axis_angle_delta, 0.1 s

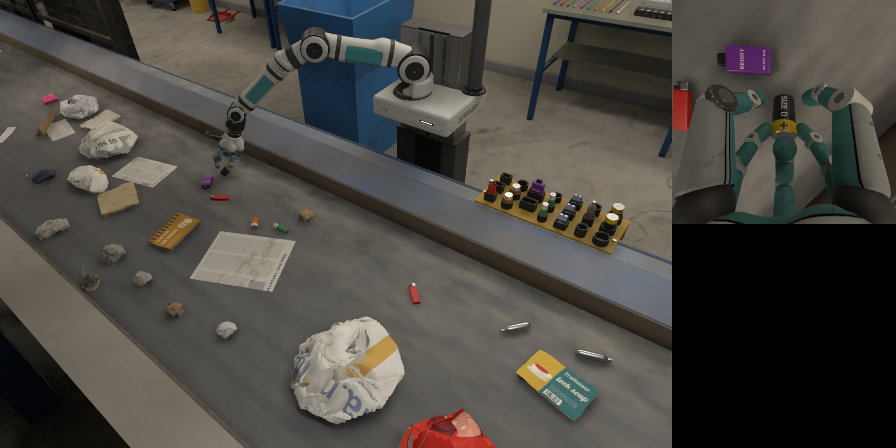R 549 -588 56, 25 -27 -93, -94 17 -30, 44, tips 0 -46 147, 45 -15 147, 14 18 150, 13 -17 93, -22 -8 150. Base. Camera 1477 933 1189, -53 -53 -66, -65 76 -8

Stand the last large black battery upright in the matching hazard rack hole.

position: 1.1 -1.2 0.5; rotation: 0.78 0.63 0.01 1.0; gripper: 2.9; thumb: 0.0 0.0 0.0; index: 0.0 0.0 0.0; middle: -0.7 -0.6 -0.3; ring: 0.0 0.0 0.0; little: 0.8 0.4 -0.3
base: 0.0 0.0 0.0
